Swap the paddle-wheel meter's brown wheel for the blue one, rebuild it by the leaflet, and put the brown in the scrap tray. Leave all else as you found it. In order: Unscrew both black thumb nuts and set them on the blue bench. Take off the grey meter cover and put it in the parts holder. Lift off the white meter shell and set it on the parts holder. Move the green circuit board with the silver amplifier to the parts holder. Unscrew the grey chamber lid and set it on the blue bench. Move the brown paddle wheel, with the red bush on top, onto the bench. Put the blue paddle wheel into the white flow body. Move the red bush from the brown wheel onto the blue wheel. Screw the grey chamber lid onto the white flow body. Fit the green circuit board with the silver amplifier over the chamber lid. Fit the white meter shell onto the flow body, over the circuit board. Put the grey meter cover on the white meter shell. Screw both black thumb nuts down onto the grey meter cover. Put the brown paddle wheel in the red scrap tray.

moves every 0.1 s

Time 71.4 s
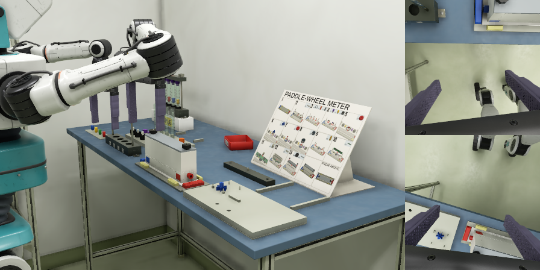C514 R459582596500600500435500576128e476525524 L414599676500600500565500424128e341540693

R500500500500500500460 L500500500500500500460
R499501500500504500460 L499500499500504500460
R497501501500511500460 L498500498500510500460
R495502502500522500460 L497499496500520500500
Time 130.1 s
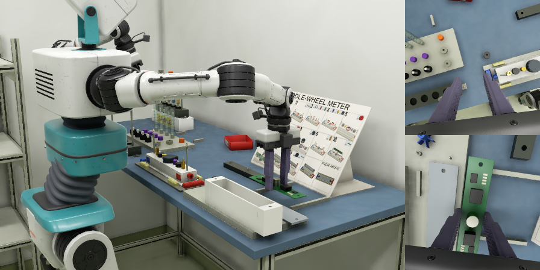C514 R555629593499600500586501551043e520541530 L446580708530594513539500408044e365542734

R513519511
R506516506
R502513503500500499519
R500509501
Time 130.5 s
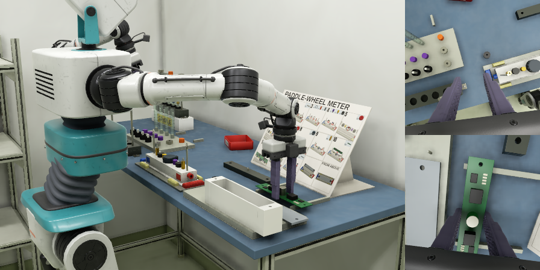C514 R559637595500600500586500551043e522545535 L446580708530594513539500408044e365542734

hold
hold
hold
hold
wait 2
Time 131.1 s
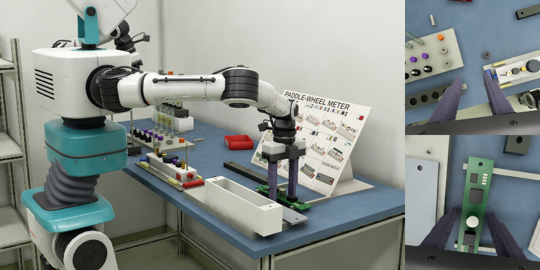C514 R559638596500600500586500551062e522545536 L446580708530594513539500408044e365542734

R500493500
R499483500
R497471501
R492463501
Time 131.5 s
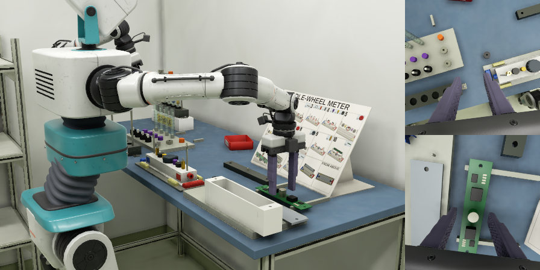C514 R558630596500600500586500551062e521542534 L447580708530594513539500408044e365542734

R479465503
R465471504e493487486
R456476506e493487487
R453479507500500501500e494489490
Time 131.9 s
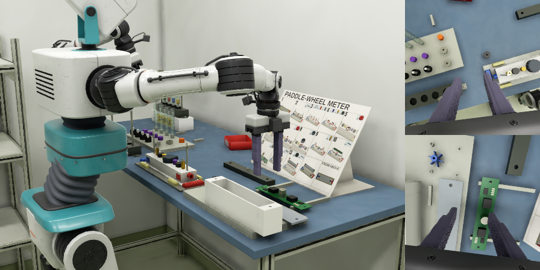C514 R545616598501600500586499551062e518537528 L446580708530594513539500408044e365542734

R452481510500502501500
R452483514500504501500
R454485520500506501500
R456487525500508501500
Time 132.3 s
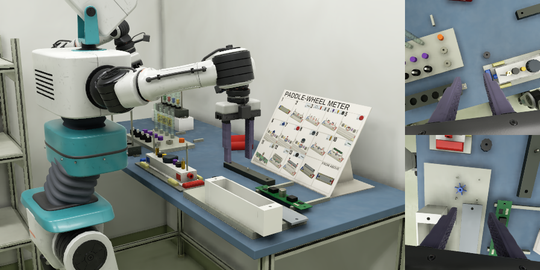C514 R524609604501600500589499546062e517532529 L446580708530594513539500408044e365542734

R458488530500511501500e506483531
R459490533500513501500e505481538
R461491535500513501500e504483542
R462492536500514501500e501484544
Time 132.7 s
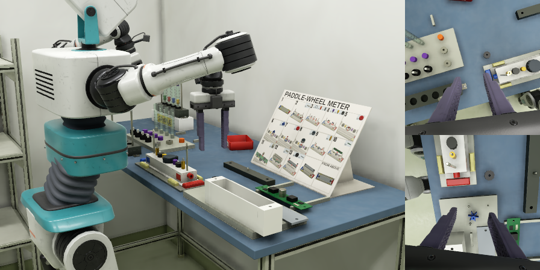C514 R506604618501600500596499529062e520524546 L446580708530594513539500408044e365541734

R463493537501515501500e498486546
R463493537501515501500e494486546
R464494538500517501500
R465496540501520500500
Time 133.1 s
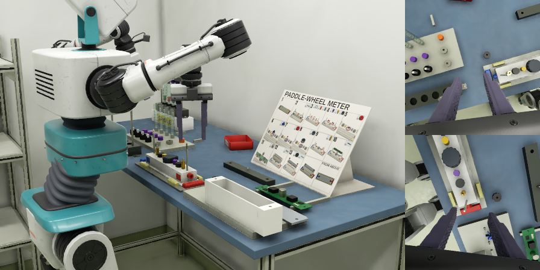C514 R490601635500600499600500505062e517518568 L446580708530594513539500408044e365542734

R467499540501523500500
R469502540501525501500
R472510538501524501500
R476519533501521500500
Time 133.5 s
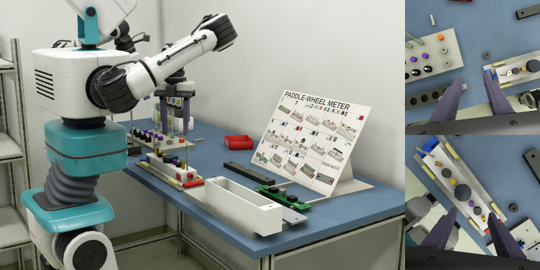C514 R476602653500600499595500469062e510516589 L446580708530594513539500408044e365542734

R484532521501514500500e488510530
R493542510501507500500e495515520
R499540503
R500531501
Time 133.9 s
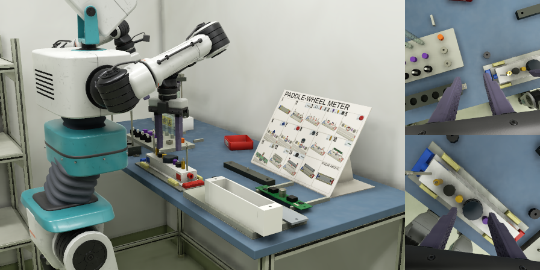C514 R471618659500600499590500456062e507522600 L446580708530594513539500408044e365542734

R500522500
R500516500
R501509499
hold
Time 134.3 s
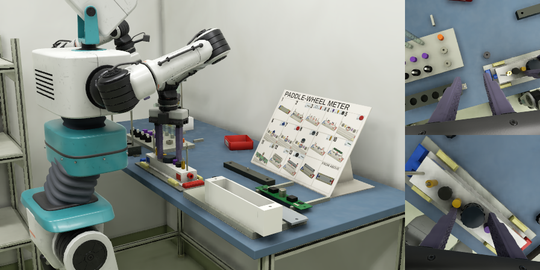C514 R471626659500600500590500456062e507526601 L446580708530594513539500408044e365542734

hold
hold
R500499500500500500474
R500499500500499500500
R500500500
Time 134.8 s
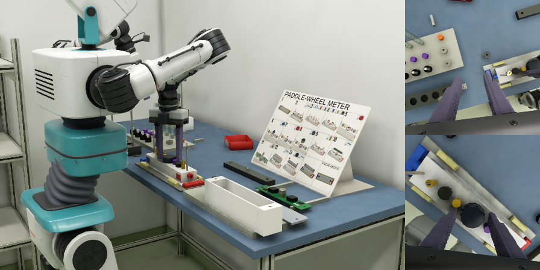C514 R471625659500600500590500457059e507526601 L446580708530594513539500408044e365542734

R500500500500497500500
R500500500500486500500
R500500500500471500500
R500500500500458500500
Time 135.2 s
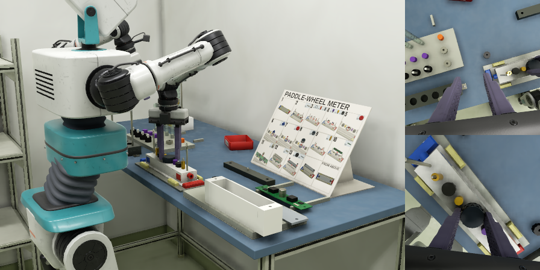C514 R471625659500600500598500478047e508527601 L446580708530594513539500408044e365542734

R500500500500449500500
R500500500500446500500e503507499
R500500500500446500500
R500500500500446500500
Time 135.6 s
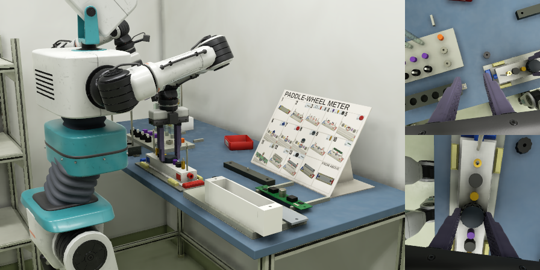C514 R471625659500600500583500555047e510531600 L446580708530594513539500408044e365542734

R500500500500445500500
R500500500500445500500
R500500500500449500510e501504500
R500500500500466500507
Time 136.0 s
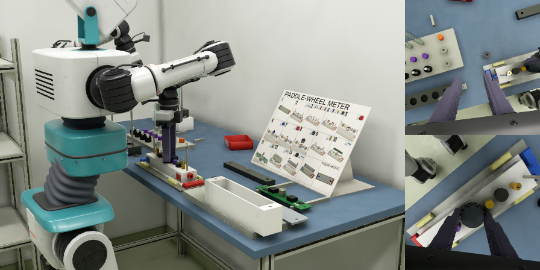C514 R471625659500600500517500599047e511534600 L446580708530594513539500408044e365542734

R500500500500487500500
R500500500500510500500
R500501500500528500500
R500501500500541500500
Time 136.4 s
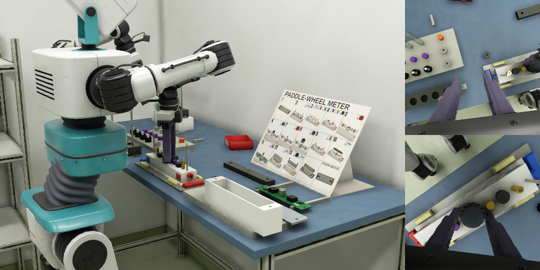C514 R471626659500600500525500597054e511534600 L446580708530594513539500408044e365542734

R500500500500550500500
R500499500500554500500
R500499500500555500500e495488502
R500500500500554500500
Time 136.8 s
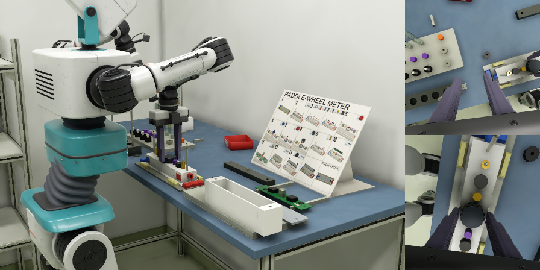C514 R471625659500600500587500549054e509530600 L447580708530594513539500408044e365542734

R500500500500554500500
R500500499500554500500
R500500500500551500487
R500500500500534500500
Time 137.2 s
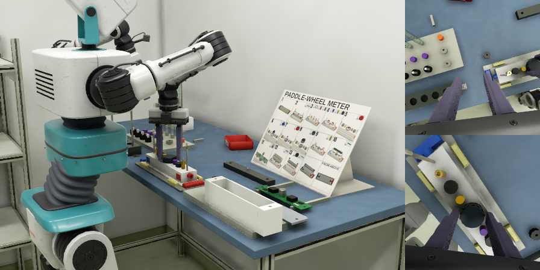C514 R471625659500600500595500470054e508527601 L446580708530594513539500408044e365542734

R500500500500513500500
R500500500500491500500
R500500500500472500500
R500500500500458500500
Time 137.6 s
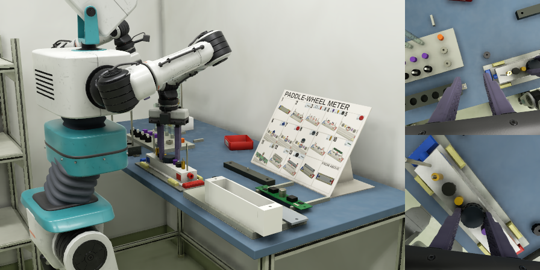C514 R471626659500600500598500478046e508527601 L446580708530594513539500408044e365542734

R500500500500450500500
R500500500500446500494e503506499
R500500500500445500500
R500500500500446500500
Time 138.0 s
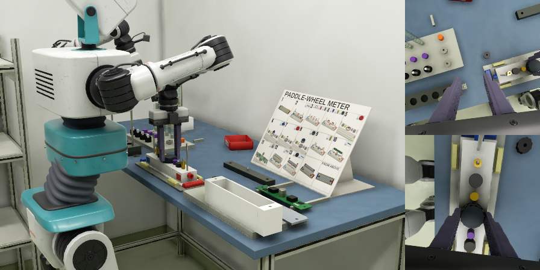C514 R471625659500600500583500555046e510531600 L446580708530594513539500408044e365541734

R500500500500446500500
R500500500500446500500
R500500500500449500510
R500500500500466500508
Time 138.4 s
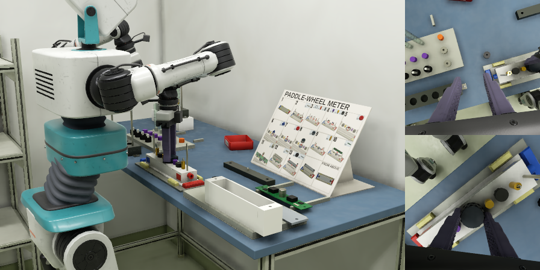C514 R471625659500600500517500599046e511535600 L446580708530594513539500408044e365542734

R500500500500487500500
R500500500500509500500e499496500
R500500500500527500500
R499500500500542500500
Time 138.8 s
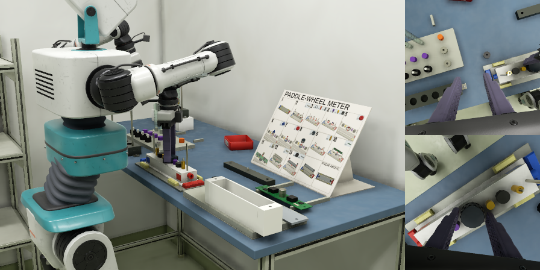C514 R472625659500600500525500597054e511534600 L446580708530594513539500408044e365542734

R500500500500551500500
R500500500500554500500e497491501
R500500500501554500500
R500500500501554500500
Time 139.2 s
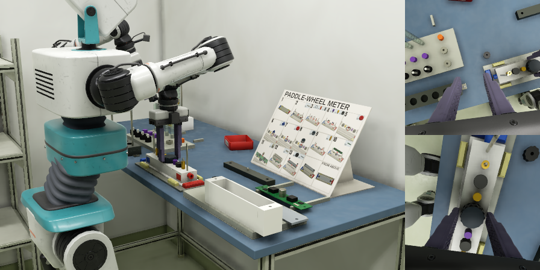C514 R471625659500600500587500549054e510530600 L446580708530594513539500408044e365541734

R500500500500554500500
R500500500500554500500e494489503
R500500500500551500487
R500499500500534500500
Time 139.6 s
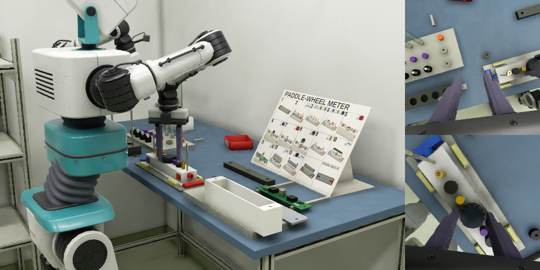C514 R471625659500600500596500470054e508526601 L446580708530594513539500408044e365541734

R500500500500513500500
R500500501500491500500
R500500500500473500500
R500500500500458500500
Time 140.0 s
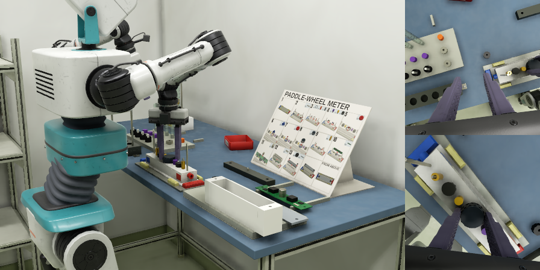C514 R471625659500600500598500478047e508527601 L446580708530594513539500408044e365541734

R500500500500449500500
R500500500500446500493
R500500500500446500500
R500500500500446500500e502505499
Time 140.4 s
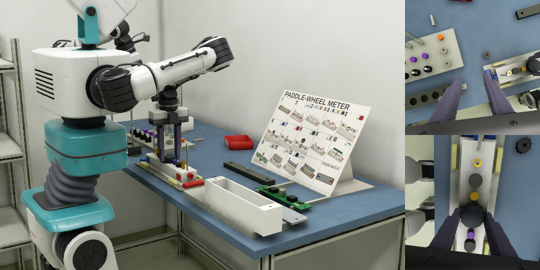C514 R471625659500600500583500555047e510531600 L447580708530594513539500408044e365541734

R500500500500445500500
R500500500500445500500
R500500500500449500510
R500500500500466500507
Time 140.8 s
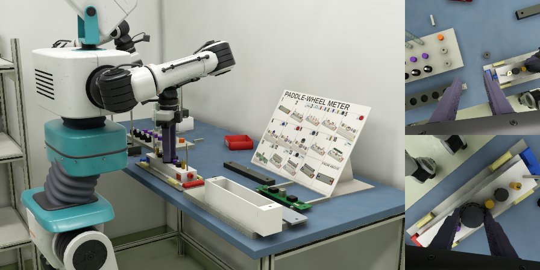C514 R471625659500600500517500599047e511534599 L447580708530594513539500408044e365542734

R500500500500485500500
R500500500500495500500
hold
hold
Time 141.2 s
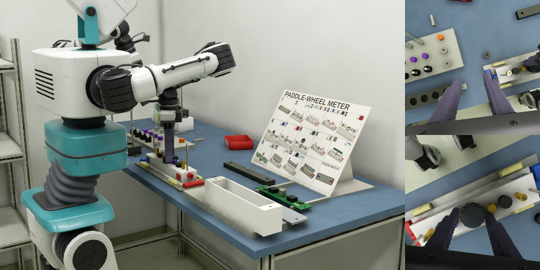C514 R471625659500600500502500600054e511535599 L446580708530594513539500408044e365542734

hold
hold
R500500500500515500500
R500500500500531500500
R499500500500542500500e497491501
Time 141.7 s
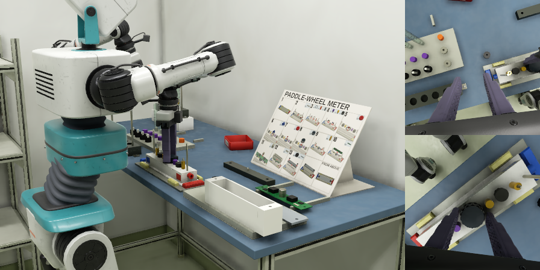C514 R471625659500600500534500594054e511534599 L446580708530594513539500408044e365542734

R499500500500550500500
R500500500500553500500
R500500500500554500500
R501500500500555500500
